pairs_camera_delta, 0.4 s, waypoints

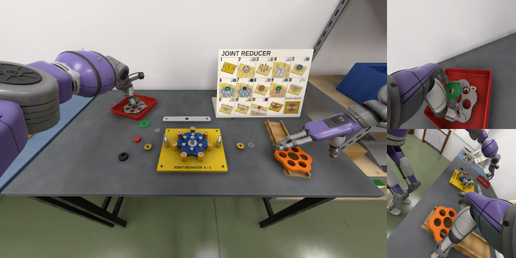R 367 73 420, 2 71 70, -99 -6 9, 96, tips 25 -25 118, 27 143 98, 4 133 118, -10 35 63. L -309 -143 667, 0 71 70, 43 64 -64, 27, tips 17 -19 106, 17 -77 107, 6 -45 63, -10 -43 56. Base. Head 0 45. Camera 418, 0 -71 -71

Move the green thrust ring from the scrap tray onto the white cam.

R: position x=+0 y=+0 z=+0 thumb thumb_x=+0 thumb_y=+0 thumb_z=+0 index index_x=+0 index_y=+1 index_z=-1 middle middle_x=+0 middle_y=+0 middle_z=+0 ring ring_x=+0 ring_y=+0 ring_z=+1 | L: position x=+117 y=+56 z=-94 rotation rx=+0.2 ry=+15.4 rz=+15.5 grip=-16 thumb thumb_x=+0 thumb_y=-5 thumb_z=-1 index index_x=+0 index_y=+4 index_z=-1 middle middle_x=+0 middle_y=+0 middle_z=+0 ring ring_x=+0 ring_y=+1 ring_z=+1 | base forward=+0 left=+0 turn_left=+0.0 | head pan=+0.1 tilt=-0.1
